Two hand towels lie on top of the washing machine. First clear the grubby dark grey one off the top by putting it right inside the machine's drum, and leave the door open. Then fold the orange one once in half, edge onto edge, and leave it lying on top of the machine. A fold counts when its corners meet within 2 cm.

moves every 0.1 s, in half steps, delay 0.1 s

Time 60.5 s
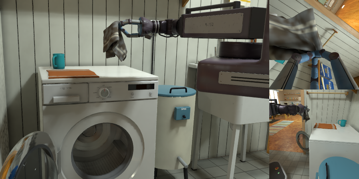C511 R479492570402503481498400499001t500497644i507504642m488509646e549490559

R500558500e499556502
R500566500e499560502
R500574500e499562502
R500572500e499562502
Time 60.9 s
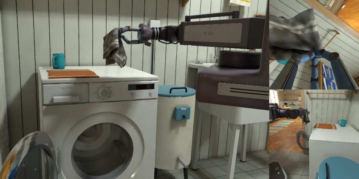C511 R479501570402503481497400499001t500497644i507504642m488509646e549501559

R500570500e499562502
R500568500e499562502
R500570500e499562502
R500568500e499562502
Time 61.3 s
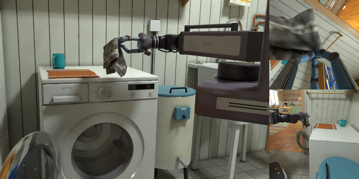C511 R479511570402504481496400499001t500497644i507504642m488509646e549508559

R500568500e499562502
R500566500e499562502
R500566500e499562502
R500566500e499562502
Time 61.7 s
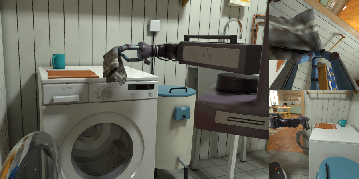C511 R479521570402504481496400499001t500497644i507504642m488509646e549518559

R500568500e499562502
R500568500e499562502
R500570500e499562502
R500570500e499562502
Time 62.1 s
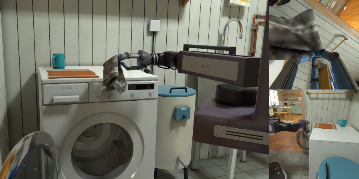C511 R479532570402504481496400499001t500497644i507504642m488509646e549531559

R500566500e499562502
R500566500e499562502
R500566500e499562502
R500568500e499562502
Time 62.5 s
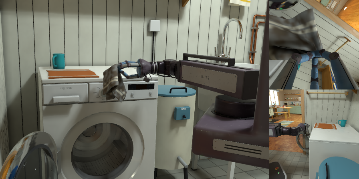C511 R479542570402504481496400499001t500497644i507504642m488509646e549541559

R500568500e499562502
R500568500e499562502
R500568500e499562502
R500566500e499562502
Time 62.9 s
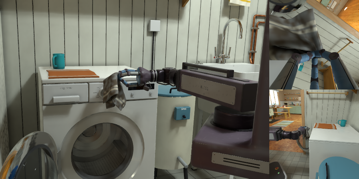C511 R479552570402504481496400499001t500497644i507504642m488509646e549551559

R500568500e499562502
R500566500e499562502
R500568500e499562502
R500566500e499562502
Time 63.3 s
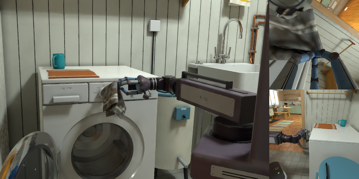C511 R479562570402504481496400499001t500497644i507504642m488509646e549561559

R500568500e499562502
R500566500e499562502
R500568500e499562502
R500566500e499562502
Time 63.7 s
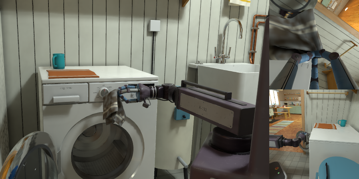C511 R479572570402504481496400499001t500497644i507504642m488509646e549571559

R500566500e499562502
R500562500e499562502
R500556500e499562502
R500548500e499556502
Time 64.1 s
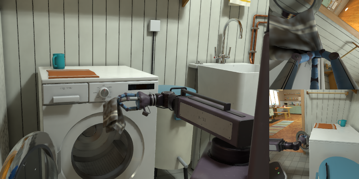C511 R479581570402504481496400499001t500497644i507504642m488509646e549578559

R500540500e499544502
R500528500e499532502
R500518500e499520502
hold
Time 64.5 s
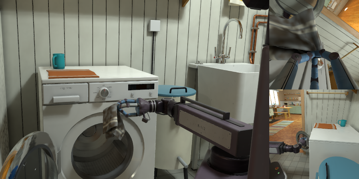C511 R479588570402503481498400499001t500497644i507504642m488509646e549586559

R500504500
hold
hold
R500502500
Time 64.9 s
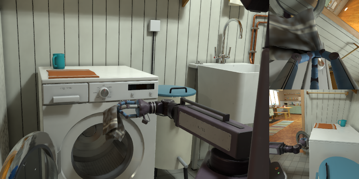C511 R479589570402503481498400499001t500497644i507504642m488509646e549587559

R500508500e499508502
R500518500e499520502
R500532500e499534502
R500544500e499546502
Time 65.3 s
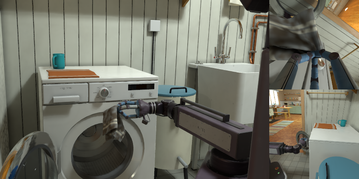C511 R479590570402503481497400499001t500497644i507504642m488509646e549589559

R500558500e499554502
R500570500e499558502
R500572500e499562502
R500572500e499562502
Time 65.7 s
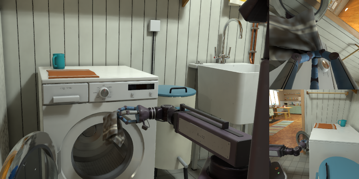C511 R479597570402503481497400499001t500497644i507504642m488509646e549596559

R500572500e499562502
R500570500e499562502
R500568500e499562502
R500566500e499562502
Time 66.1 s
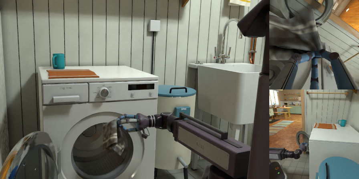C511 R479609570402504481496400499001t500497644i507504642m488509646e549608559

R500568500e499562502
R500568500e499562502
R500566500e499562502
R500566500e499562502
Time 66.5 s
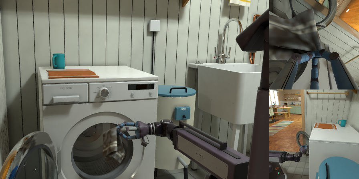C511 R479619570402504481496400499001t500497644i507504642m488509646e549618559

R500566500e499562502
R500568500e499562502
R500566500e499562502
R500568500e499562502
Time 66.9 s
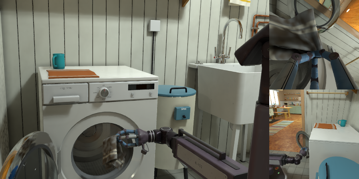C511 R479628570402504481496400499001t500497644i507504642m488509646e549626559

R500564500e499562502
R500556500e499562502
R500542500e499550502
R500528500e499534502
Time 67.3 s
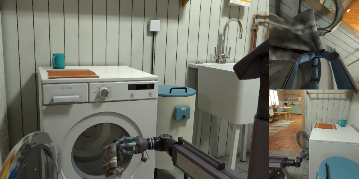C511 R479638570402504481496400499001t500497644i507504642m488509646e549635559

hold
hold
hold
hold
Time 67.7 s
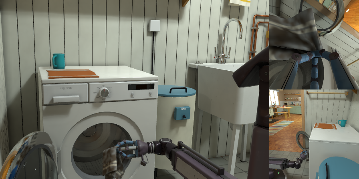C511 R479641570402502481498400499001t500497644i507504642m488509646e549640559

R477496509499508502500
R453494518501518503500
R423494531501532503500
R407494542501542503500
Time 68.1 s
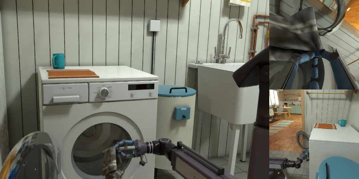C511 R476641571401502484498400499001t500497644i507504642m488509646e548640558

R403496552499550502500
R406498561499552502500
R411502576501554498500
R413506592502554497500
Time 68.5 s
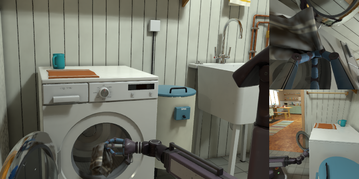C511 R462640579400501507499400500001t500497644i507504642m488509646e537640553

R412508605503552495500
R408512610504550493500
R399520602506540487500
R392530590506530480500
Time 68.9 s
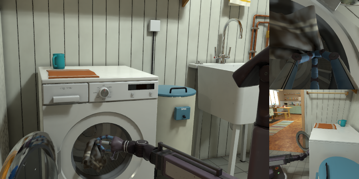C511 R448641595406503534497400499001t500497644i506504642m488509646e522640555

R401542577504522474500
R417548570501520472500
R435552568503520469500
R452548571510520466500
